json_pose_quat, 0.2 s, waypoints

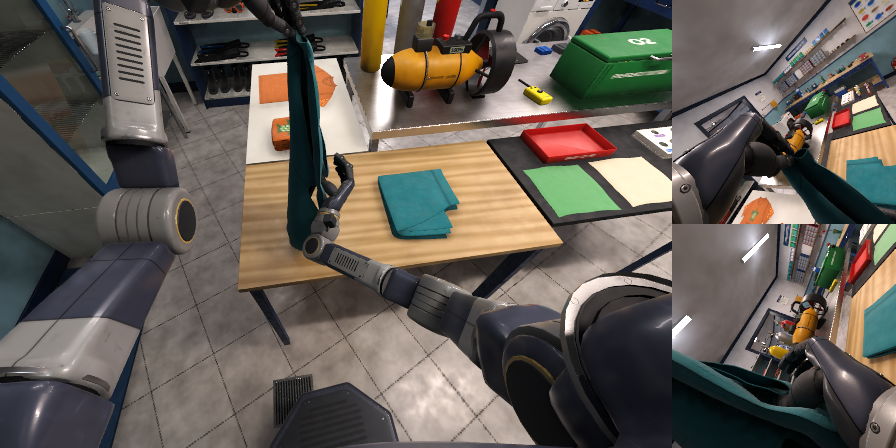R 654 -132 1115, 89 22 39, 23 -97 0, 37, tips 15 21 124, 21 72 125, 4 73 125, -12 73 122, -27 75 109. L 640 -80 1427, 24 -53 -81, -33 74 -58, 0, tips 14 -40 125, 22 -52 126, 3 -50 126, -12 -47 122, -28 -49 109. Base. Camera 92 -31 1603, 59 -12 -80, -22 -98 -1
{"right": {"position": [0.654, -0.132, 1.115], "rotation": [0.097, -0.546, -0.066, -0.829], "gripper": 0.037, "thumb": [0.015, 0.021, 0.124], "index": [0.021, 0.072, 0.125], "middle": [0.004, 0.073, 0.125], "ring": [-0.012, 0.073, 0.122], "little": [-0.027, 0.075, 0.109]}, "left": {"position": [0.640, -0.080, 1.427], "rotation": [0.064, -0.198, 0.931, -0.300], "gripper": 0.000, "thumb": [0.014, -0.040, 0.125], "index": [0.022, -0.052, 0.126], "middle": [0.003, -0.050, 0.126], "ring": [-0.012, -0.047, 0.122], "little": [-0.028, -0.049, 0.109]}, "base": [0.000, 0.000, 0.000]}

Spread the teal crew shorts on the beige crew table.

{"right": {"position": [0.653, -0.131, 1.119], "rotation": [0.092, -0.581, -0.066, -0.806], "little": [-0.027, 0.076, 0.109]}, "left": {"position": [0.640, -0.079, 1.428], "thumb": [0.019, -0.075, 0.108], "index": [0.019, -0.032, 0.117], "middle": [0.005, -0.041, 0.121], "little": [-0.027, -0.049, 0.109]}}
